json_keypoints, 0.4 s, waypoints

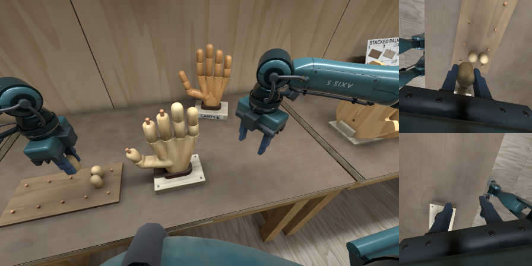R 399 -240 201, 0 0 -100, -91 -42 0, 56. L 467 242 170, 0 0 -100, 100 -1 0, 30. Base. Camera 109 -20 555, 70 -17 -69, -24 -97 0
{"right": {"points": [399.6, -239.7, 321.4, 433.7, -223.5, 201.4, 365.1, -255.7, 201.5]}, "left": {"points": [466.6, 242.6, 290.0, 491.8, 242.0, 170.1, 441.9, 242.6, 170.0]}, "base": [0.0, 0.0, 0.000]}

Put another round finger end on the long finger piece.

{"right": {"points": [399.6, -239.9, 321.4, 433.7, -223.5, 201.4, 365.1, -255.7, 201.4]}, "left": {"points": [472.0, 125.6, 375.9, 482.0, 124.9, 255.9, 462.0, 125.1, 255.9]}, "base": [0.1, 0.2, 0.000]}
